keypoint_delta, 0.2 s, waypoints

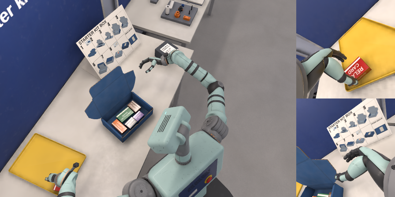R -21 1157 895, -72 28 -64, -58 25 77, 50, tips 13 8 105, 18 71 105, 4 71 105. L -440 1274 282, -2 100 1, 98 2 -19, 66, tips 12 0 105, 18 -78 105, 3 -79 105. Base. Camera 2137, 0 86 51, 100 0 0

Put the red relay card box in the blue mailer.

R500500500498502505503499498t500500500i501500500m500500500 L499528499487499503511500499t501489500i500508500m500505500 B500501500
